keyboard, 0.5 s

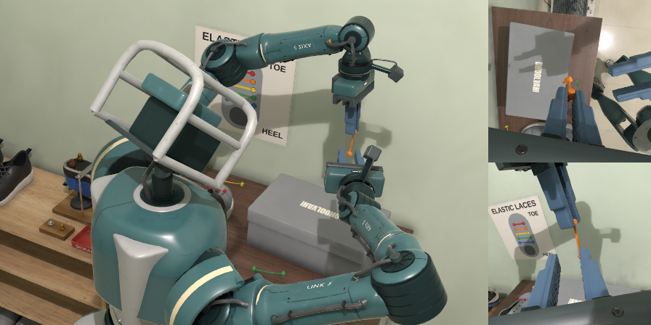R 269 715 1155, 5 5 100, 100 0 -5, 24. L 279 683 1222, 10 99 -6, -53 0 -85, 8. Base. Camera 1113, 4 54 84, 100 -7 0

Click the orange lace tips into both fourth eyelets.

L> a8 r38 s14 k1 e18 l1 x2
